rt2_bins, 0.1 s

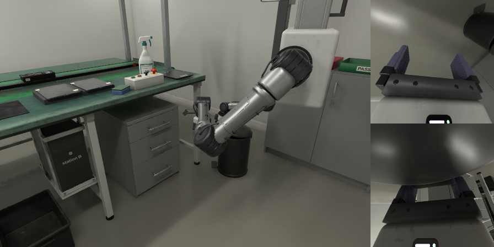R 495 -458 391, 33 13 -94, -37 93 0, 76. L 437 23 587, 9 -13 -99, -18 -98 11, 94. Base. Camera 30 1076 1156, 39 -82 -42, -91 -42 -2

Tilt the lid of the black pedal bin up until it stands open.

0 123 126 145 133 114 128 65 128 128 128 128 128 128 0 128 128 128
